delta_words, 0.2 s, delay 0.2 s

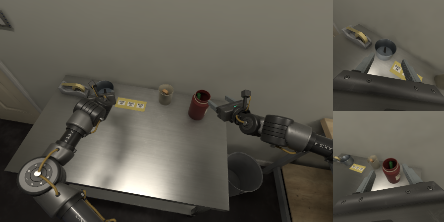R 272 618 483, -30 46 83, 94 0 35, 75. L -253 727 579, -20 56 81, 97 -1 25, 75. Camera 876, 6 83 56, 100 -8 0

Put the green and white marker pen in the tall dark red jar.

done
